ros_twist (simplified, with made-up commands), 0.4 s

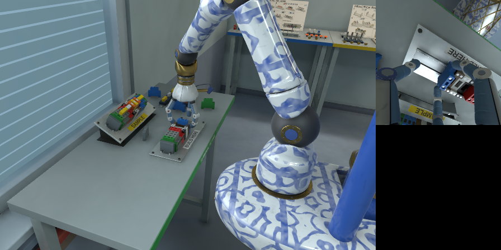R 395 -253 47, 0 -3 -100, 10 99 -3, 72, tips 0 -49 147, 36 19 148, -37 19 148. Base. Camera 185 648 551, 19 -85 -49, -97 -23 4

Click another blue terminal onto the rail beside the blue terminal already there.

twist: {linear: {x: 0.046, y: -0.002, z: 0.184}, angular: {x: 0.02, y: 0.00, z: 0.04}}
gripper: {position: 0.081}
thumb: {thumb_x: 0.000, thumb_y: 0.003, thumb_z: 0.000}
index: {index_x: 0.014, index_y: 0.011, index_z: -0.003}
middle: {middle_x: -0.009, middle_y: 0.010, middle_z: -0.003}
cmd_vel: {linear: {x: 0.000, y: 0.000}, angular: {z: 0.000}}
